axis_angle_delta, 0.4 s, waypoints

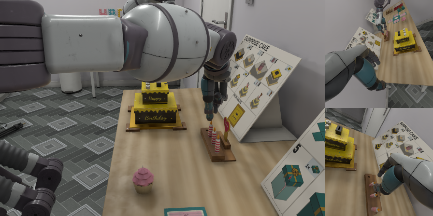R 750 -268 889, 0 0 -100, 58 81 0, 16, tips 22 33 153, 23 84 155, 9 54 93. L 716 240 1004, 0 0 -100, -37 93 0, 68, tips 22 -14 153, 30 -102 155, 6 -102 154. Base. Camera 487 -1012 1239, 14 91 -40, 99 -15 0

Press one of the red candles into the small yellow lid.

right position: 0.0 0.0 -0.3; rotation: -0.01 -0.03 1.00 0.5; gripper: 1.6; thumb: 0.0 0.0 0.0; index: 0.0 0.0 0.0; middle: -0.1 0.0 0.0
left position: 0.0 0.0 0.0; gripper: 6.8; thumb: 0.0 0.0 0.0; index: 0.0 0.0 0.0; middle: 0.0 0.0 0.0
base: 0.0 0.0 0.0
